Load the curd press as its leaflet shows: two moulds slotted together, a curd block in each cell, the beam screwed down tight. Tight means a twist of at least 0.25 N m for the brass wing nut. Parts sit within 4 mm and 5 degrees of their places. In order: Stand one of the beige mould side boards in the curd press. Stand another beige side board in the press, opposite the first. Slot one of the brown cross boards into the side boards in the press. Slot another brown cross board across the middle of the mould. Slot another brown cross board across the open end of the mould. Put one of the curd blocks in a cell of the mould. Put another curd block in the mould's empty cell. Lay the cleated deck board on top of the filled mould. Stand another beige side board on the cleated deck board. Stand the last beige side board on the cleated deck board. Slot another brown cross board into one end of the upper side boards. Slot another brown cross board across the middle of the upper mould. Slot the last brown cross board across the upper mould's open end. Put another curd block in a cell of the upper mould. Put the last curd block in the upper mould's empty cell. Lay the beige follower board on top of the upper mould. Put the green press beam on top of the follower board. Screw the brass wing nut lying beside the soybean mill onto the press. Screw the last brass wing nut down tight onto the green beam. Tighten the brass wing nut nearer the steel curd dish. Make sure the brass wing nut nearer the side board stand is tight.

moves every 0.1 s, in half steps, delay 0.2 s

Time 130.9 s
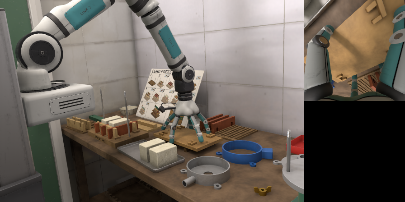C512 R527596518500600500580500560155t500414648i612464629m549570648r451570647l389464630e477449489

R436414555
R428418561499498502500
R428420561
R430420561
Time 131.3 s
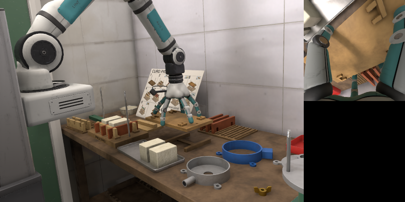C512 R518578527501600500580499559155t500414648i612464629m549570648r450570647l389464630e464437488

R430418561
R430416561
R428418561
R425422559
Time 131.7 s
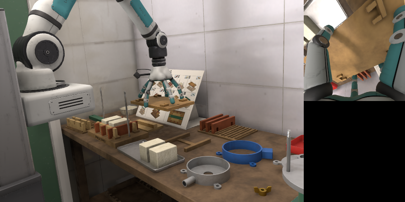C512 R503561540501600500580500560155t500414648i612464629m549570648r451570647l389464630e450428488

R419428556502498501500
R406442546
R393460534
R386482521
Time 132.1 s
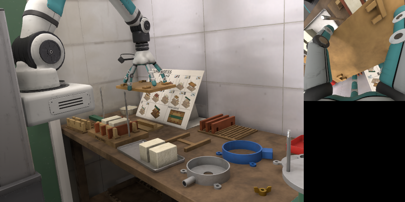C512 R486544554501600500580499560155t500414648i612464629m549570648r451570647l389464630e437422485

R385498509499500502500
R402504501
R423506499
R452512499
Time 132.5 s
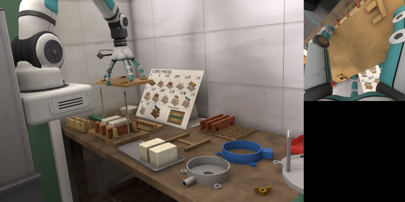C512 R465540559501600500580499561155t500414648i612464629m549570648r451570647l389464630e427419482

R478518498
R494512498
hold
hold
